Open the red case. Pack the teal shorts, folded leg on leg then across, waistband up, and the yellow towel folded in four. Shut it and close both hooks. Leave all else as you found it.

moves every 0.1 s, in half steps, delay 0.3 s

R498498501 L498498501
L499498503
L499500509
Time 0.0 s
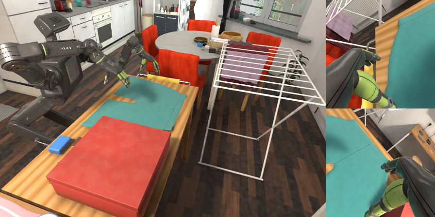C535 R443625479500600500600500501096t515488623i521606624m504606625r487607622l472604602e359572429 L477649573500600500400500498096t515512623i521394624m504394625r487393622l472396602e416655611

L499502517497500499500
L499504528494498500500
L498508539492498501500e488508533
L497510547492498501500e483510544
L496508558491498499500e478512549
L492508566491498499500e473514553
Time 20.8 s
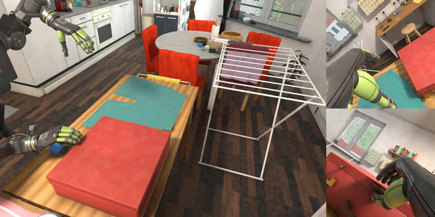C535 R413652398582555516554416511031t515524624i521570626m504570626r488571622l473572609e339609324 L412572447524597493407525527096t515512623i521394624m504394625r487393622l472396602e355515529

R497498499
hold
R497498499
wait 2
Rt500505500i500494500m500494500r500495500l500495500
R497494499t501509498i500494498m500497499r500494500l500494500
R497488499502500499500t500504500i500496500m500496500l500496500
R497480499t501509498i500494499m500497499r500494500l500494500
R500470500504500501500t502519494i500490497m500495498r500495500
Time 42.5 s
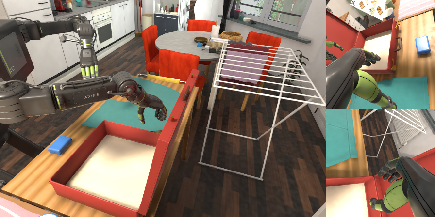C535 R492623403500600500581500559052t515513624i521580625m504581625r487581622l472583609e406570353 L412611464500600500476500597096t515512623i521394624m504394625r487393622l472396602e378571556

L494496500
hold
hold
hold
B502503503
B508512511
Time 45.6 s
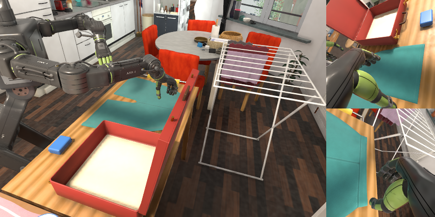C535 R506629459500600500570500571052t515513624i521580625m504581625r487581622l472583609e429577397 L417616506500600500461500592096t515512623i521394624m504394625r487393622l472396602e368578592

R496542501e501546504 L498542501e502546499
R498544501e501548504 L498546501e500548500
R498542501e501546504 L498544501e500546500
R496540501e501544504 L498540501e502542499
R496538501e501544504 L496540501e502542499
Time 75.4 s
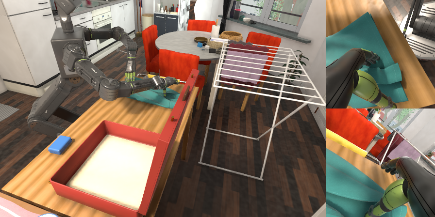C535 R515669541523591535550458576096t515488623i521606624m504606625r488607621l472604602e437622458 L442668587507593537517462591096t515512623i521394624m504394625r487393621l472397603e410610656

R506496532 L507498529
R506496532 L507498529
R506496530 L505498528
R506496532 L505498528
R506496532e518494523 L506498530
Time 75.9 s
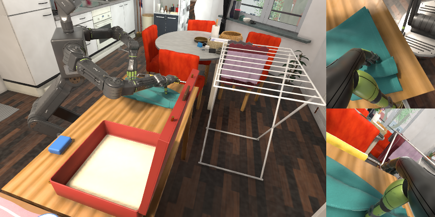C535 R517669548523591535550458576096t515488623i521606624m504606625r488607621l472604602e441622463 L443668593507593537517463591096t515512623i521394624m504394625r487393621l472397603e407610660

R506496532 L506498530e490492514
R506496530 L506498530
R504496524 L506498523
R502498518 L503500516
L501498508
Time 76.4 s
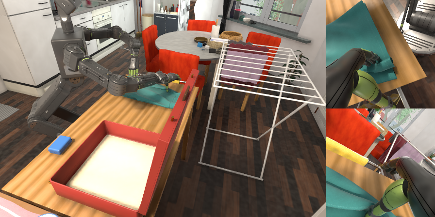C535 R520669556523591535550458576096t515487623i521606624m504606625r488607621l472604602e446621469 L445668601507593537517463591096t515512623i521394624m504393625r487393621l472397603e404610664

L497498505
R498496501 Lm501501501
hold
hold
hold
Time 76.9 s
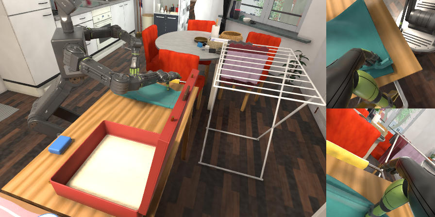C535 R521669560523591535550458576096t515487623i521606624m504606625r488607621l472604602e447621472 L447668604507593537517463591096t515512623i521394624m504393625r487393621l472397603e403609665

R501498508 L500498506
R501496516 L501498516m500502500
R504496526 L504498526
R506496532 L506498532m500501500
R507496534 L509498533m500499500
R507494534500502500500 L509496533
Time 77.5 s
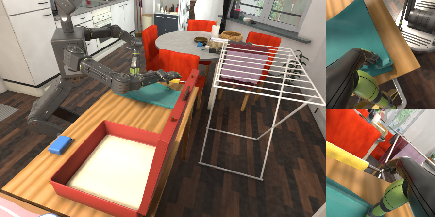C535 R521669562524591535550458576096t515487623i521606624m504606625r488607621l472604602e448621473 L447668607507593537517463591096t515512623i521394624m504394626r487393621l472397603e402609666

R505490534 L506492532
R506486532 L506486532
R504480526 L504478524
R504474518 L503472516
R502468512 L501466510
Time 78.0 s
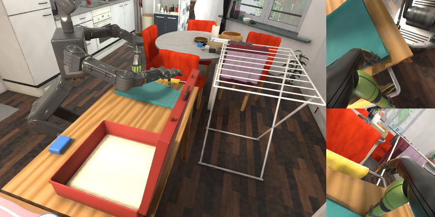C535 R524668571523591535551458575096t515487623i521606624m504606625r488607621l472604602e451621480 L449667615507593537517463591096t515512623i521394624m504394626r487393621l472397603e400609669

R498466507 L500466506
R497470505 L499472504
R497478503e506484504 L499478503
hold
R498494501
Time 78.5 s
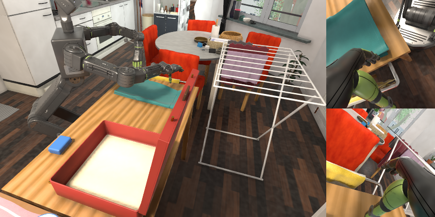C535 R525661575524591535551458575096t515487623i521606624m504606625r488607621l472604602e453618484 L450660619507593537517463591096t515512623i521394624m504394626r487393621l472397603e398606670

R497498499
L498498501
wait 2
B500501497
B501504488
B501509475
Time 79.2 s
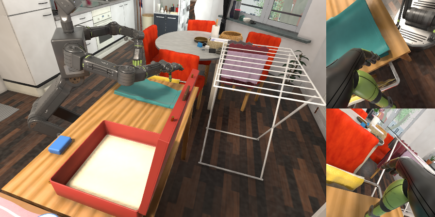C535 R525659575524591535551458575096t515487623i521606624m504606625r488607621l472604602e454615484 L451658619507593537517463591096t515512623i521394624m504394626r487393621l472397603e398605670

B502514461
B503518450
B504521440
B504524433
B504525427
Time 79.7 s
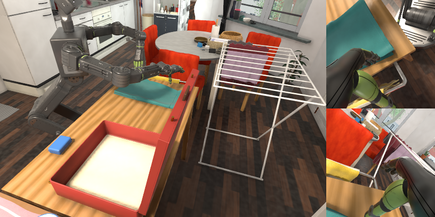C535 R525659564527591533557458570096t515487623i521606624m504606625r488607621l472604602e448615480 L455658614510593536525462589096t515512623i521394624m504394626r487393621l472397603e405605670

B505526425
B505527424
B505526427
B504524431
B504521438
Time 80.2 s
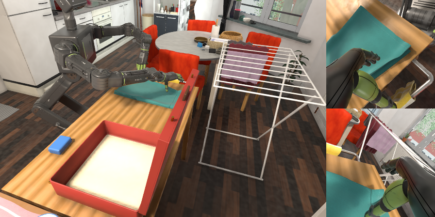C535 R520659533534591525573458553096t515487623i521606624m504606625r488607621l472604602e424615472 L465658599519593532548462580096t515512623i521394624m504394626r487393621l472397603e431605666

B503518447
B502514459
B501510471
B501506484
hold
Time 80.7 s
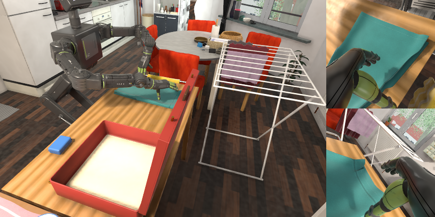C535 R509659506539591516584458535096t515487623i521606624m504606625r488607621l472604602e400615469 L471658584526593527565463567096t515512623i521394624m504394626r487393621l472397603e454605656

hold
hold
hold
hold
R494498506t500506501i500492501m500494500r500493500l501496502 L501498502498494501500t500495502i500509502m500506500r500506500l500504502
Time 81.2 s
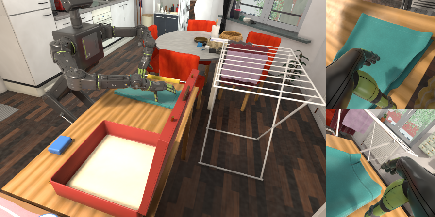C535 R506659502540591515585458531096t515487623i521606624m504606625r488607621l472604602e395615469 L471658581527593526567463564096t515512623i521394624m504394626r487393621l472397603e459605653

R489500510499502503500t500512501i500491501m500488500r500487500l501491505 L504500499496486499500t500489502i500510502m500512500r500512500
R483500514498504507500t500508501i500492501m500489500 L507502496494478500500t500489501i500508501m500511500r500511500l500505502
R480500515499504509500t500506500i500495500m500495500l500498501 L509502495494472500500t500496500i500505500m500504500r500505500l500503501
R478502518497504509500t500504500m501500500l500499501 L511502496491468499500m500502500r500502500
R478502518496504508500t500510501i500494501m500499500 L511502496491468499500
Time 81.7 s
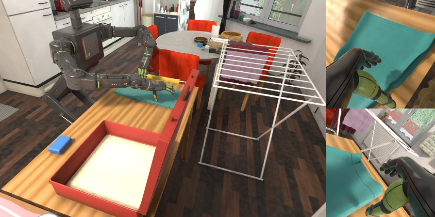C535 R505659503539591514586459531086t515496624i521598625m504597625r488597621l472598606e394615469 L472658581525593526563464569088t515506625i521403626m504403626r487402622l473403606e459605654

R479502520498504507500t500501500i500499500 L511502496492468501500t500500499
R478502518499504509500t500498500e502488499 L511502494492470501500t499500500
R478502516497502509500 L511502494491470499500t500494501i500504500m500502500
R478500518496502508500i500501500 L511502496491470499500t500497500i500501500m500501500
R478502518498504507500 L511502496491468499500t500494501i500502501m500501500
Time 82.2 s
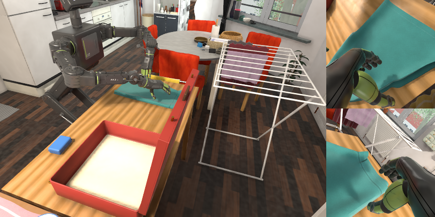C535 R500661508532594511590466528075t515503625i521592626m504594625r488594621l473594608e393611468 L475659579517595525540470587081t515503624i521406626m504406626r487406621l473409608e458607657

R480500517498504507500 L509502497491468499500t500501500i500498500m500499500
R478502518499504509500 L509502497491470499500e496498514
R478500518499504509500 L509504495492470501500t500502499
R480500515497504509500 L511502494492468501500
R480502517496504508500 L511502496491468499500
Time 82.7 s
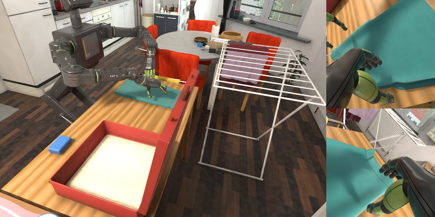C535 R494662512525596508593474526078t515501625i521593625m504594625r488594621l473594608e393609467 L478660577511597522512477596076t515498625i521408626m504407626r487406621l473409608e457608661

R478504518498504507500 L511502496491470499500
R478502516498504507500 L509502497492470501500
R478500516499502509500 L509502495492470501500
R478502518497502509500 L509502495491468499500
R478504518497504509500e505490503 L509502495493468498500
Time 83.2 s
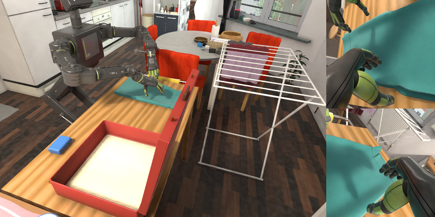C535 R489663515519598506595480523078t515501625i521593625m504594625r488594621l473594608e393609467 L481661576506598517487484598078t515500624i521407626m504406626r487406621l473409608e456609664

R480502517498504507500 L509502497493470498500
R480500517498504507500 L509504497492470501500
R478502516497504509500 L509504497492468501500
R478502516497502509500 L509502495491468499500
R478502518498502507500 L509502495491470499500e501504496
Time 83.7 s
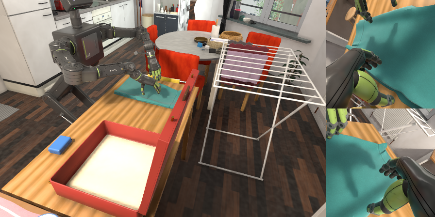C535 R483664520511599503597489520078t515501625i521593625m504594625r488594621l473594608e394607468 L484663574502599510456492590078t515500624i521407626m504406626r487406621l473409608e455610665

R478502518498504507500 L509502495492470501500e502502493
R480502515499504509500 L509502495494470500500
R483502512498502507500 L508502498496476499500
R489500510497502505500 L504500499496482499500
R494500506 L502500499497490499500
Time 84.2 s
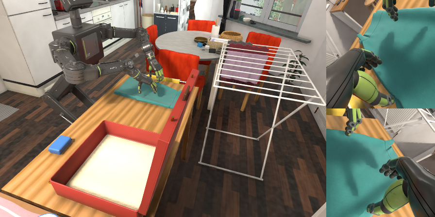C535 R477665524503600501598497517078t515501625i521593625m504594625r488594621l473594608e395606469 L487664573500600503432498573078t515500624i521407626m504406626r487406621l473409608e455612665

hold
hold
hold
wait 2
R497498499
hold
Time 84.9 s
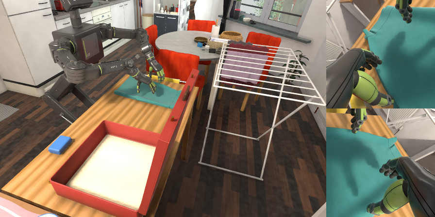C535 R475665526500600500599500516078t515501625i521593625m504594625r488594621l473594608e396606469 L489665572500600500424500565078t515500624i521407626m504406626r487406621l473409608e455613664

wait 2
R499502498500502500500 L498502501500498500500
R501508497500506500500 L498508501500496500500
R503514495500510500500 L499516503500494500500
R503520495500512500500 L501520504500492500500
R502522493502512499500 L501522504500490500500
